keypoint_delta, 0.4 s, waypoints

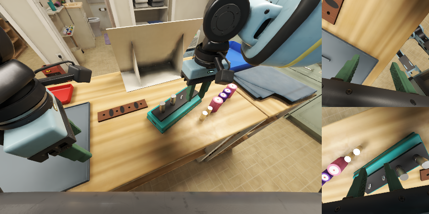R 116 255 258, 0 100 0, -95 0 -31, 37. L -184 236 90, 0 100 0, 66 0 -75, 66. Base. Head 0 51. Camera 382, 0 77 63, 100 0 0

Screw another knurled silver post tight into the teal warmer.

R529502492476499531523500470 L500500500 B500500500
